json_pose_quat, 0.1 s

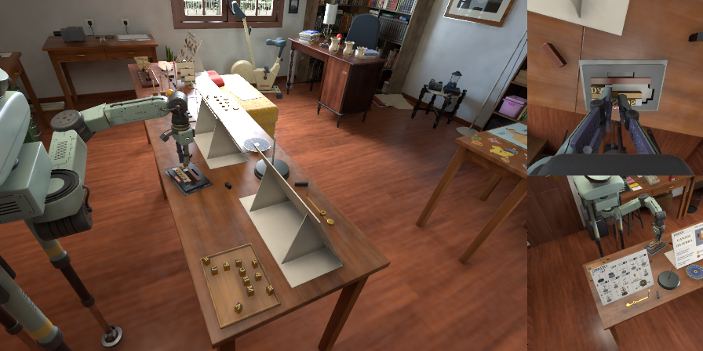R 602 305 90, 0 0 -100, 24 -97 0, 10. Base. Camera 457 -680 746, 37 71 -60, 90 -42 6
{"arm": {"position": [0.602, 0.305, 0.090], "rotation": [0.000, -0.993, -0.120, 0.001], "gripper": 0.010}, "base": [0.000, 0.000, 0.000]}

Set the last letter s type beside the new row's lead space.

{"arm": {"position": [0.603, 0.306, 0.074], "rotation": [0.002, -0.993, -0.120, 0.001], "gripper": 0.008}}
